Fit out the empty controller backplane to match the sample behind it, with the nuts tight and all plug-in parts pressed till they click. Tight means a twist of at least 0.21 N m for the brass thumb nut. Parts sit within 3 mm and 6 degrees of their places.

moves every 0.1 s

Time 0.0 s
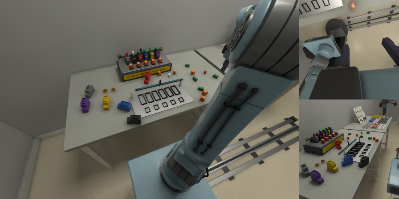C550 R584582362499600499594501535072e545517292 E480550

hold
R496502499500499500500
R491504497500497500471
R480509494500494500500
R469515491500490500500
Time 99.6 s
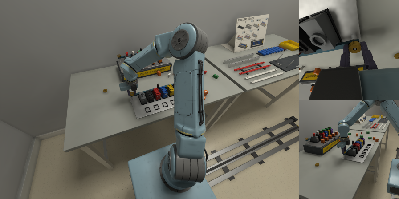C550 R474640379501600499405500469026e530542343 E480550

R501501500500503500500
R502501498500516500500
R502501497500532500500
R501501495500545500500
R500501494500552500500
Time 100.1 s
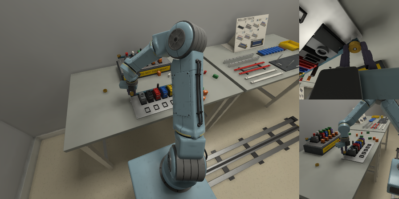C550 R474640378501600499401501510026e527539341 E480550

R499501494500555500500
R498501495500556500500
R496501496501556499500
R495501497501555499500
R495501498500556500500
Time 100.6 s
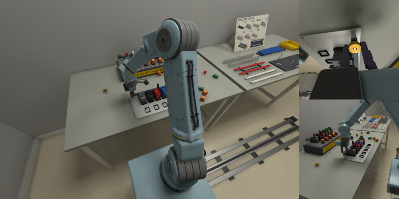C550 R472640375501600499467501594026e518535334 E480550

R494501499500556500500
R494501501500557499500
R494501502501558499500
R494501504501557500500
R495501505501557500500
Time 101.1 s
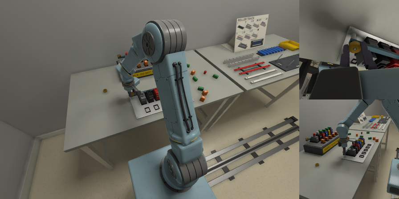C550 R469640375500600499568501574026e508534330 E480550

R496501506501558499500
R498501507500557499500
R499501508500557500500
R500501508501558499500
R502501508501557499500e486502496
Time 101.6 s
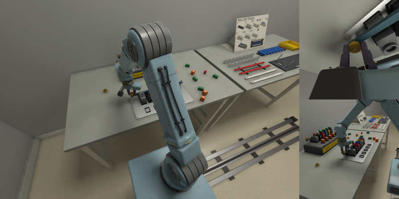C550 R468640379500600499597499476026e499535326 E480550

R503501507501558499500
R505501507500558500500
R506500506500557500500
R507500504500558499500
R508500503501557499500
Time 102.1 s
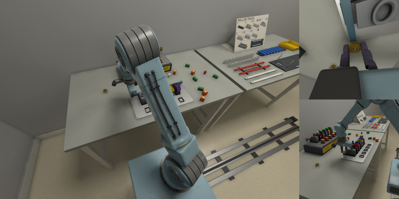C550 R470640381500600499523499403026e491537323 E480550

R508500501501557499500
R508500500500557499500
R508501498500558499500
R507500497501556499500
R506500496501553499500
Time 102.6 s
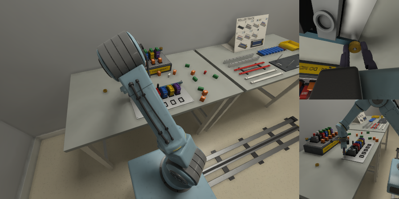C550 R473640380500600499426499433026e482539317 E480550

R505500496500546499500
R503500497500530499500
R502500499500514499500
hold
hold
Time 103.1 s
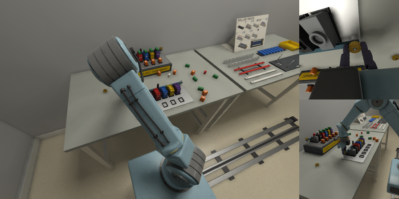C550 R474640379500600499407500464026e477541314 E480550

R502500499501508500500
R502500498501515500500
R502500499500512499500
hold
hold
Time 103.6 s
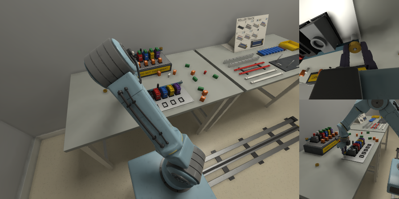C550 R474640379501600499403500477026e476541313 E480550

R501500500500501500511
hold
hold
hold
hold
hold
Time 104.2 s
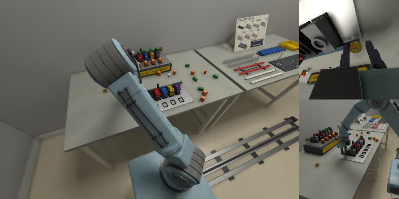C550 R474640379501600499402500478037e475541313 E480550

R502501501
R504500501
R504494501
R501486500500499500500
R493477502500495500500
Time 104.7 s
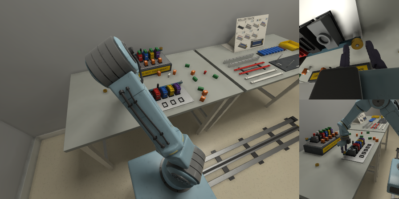C550 R475637379501600499403500477037e477540313 E480550

R484474505500488500500
R468486511500474500500
R454503517500462500503
R446513520500456499500
R445515519500454500500
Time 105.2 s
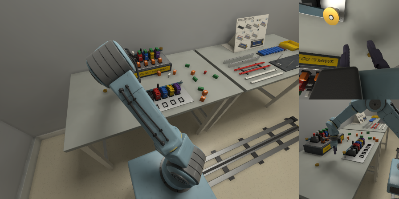C550 R454634387501600500433501425040e474544316 E480550

R445514519500454500500
R444514520500454500500
R445514519500455501500
R448513518500457501500
R456512516501463500500
